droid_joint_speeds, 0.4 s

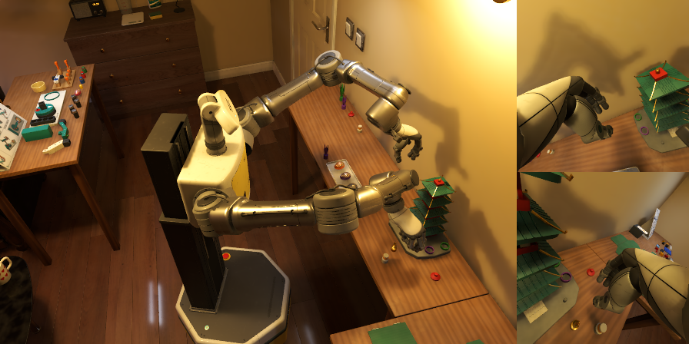R joints 109 38 -108 83 -102 75 -63, 704 -100 889, 10 6 -99, 69 -72 3, 28, tips 15 28 135, 25 72 136, 7 73 136, -11 44 72. L joints 106 53 -80 87 -105 91 -94, 685 138 1052, 4 -3 -100, -86 -51 -2, 33, tips 15 -26 134, 26 -75 135, 7 -75 135, -11 -44 71. Torso joints 585. Base. Camera 424 -972 1995, -17 71 -68, 98 17 -8

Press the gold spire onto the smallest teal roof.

[0.01, -0.29, -0.02, -0.08, 0.22, 0.28, 0.63, 0.73, 0.000, 0.000, 0.000, 0.000, 0.000, 0.000, 0.000, 0.000, 0.000, 0.000, 0.000, 0.000, -0.14, 0.52, -0.02, 0.54, -0.02, 0.02, 0.32, 0.68, 0.000, 0.000, 0.000, 0.000, 0.000, 0.000, 0.000, 0.000, 0.000, 0.000, 0.000, 0.000, -0.001, 0.000, 0.000, 0.000]
